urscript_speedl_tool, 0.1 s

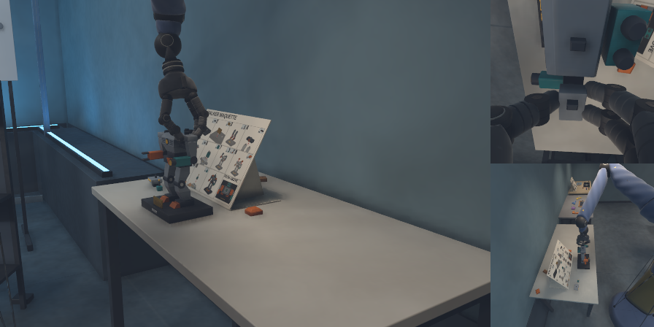R -163 195 1286, 22 93 -29, 82 -1 57, 24, tips 0 -24 176, 15 22 178, -15 22 178. Base. Camera 437, 0 21 98, 100 0 0

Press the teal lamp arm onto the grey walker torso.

speedl(in_tool([0.008, 0.007, 0.034, 0.00, 0.00, 0.00]), a=5)
rq_move(240)
set_thumb([0.000, 0.000, 0.000])
set_index([0.000, 0.000, 0.000])
set_middle([0.000, 0.000, 0.000])
set_base([0.000, 0.000, 0.00])
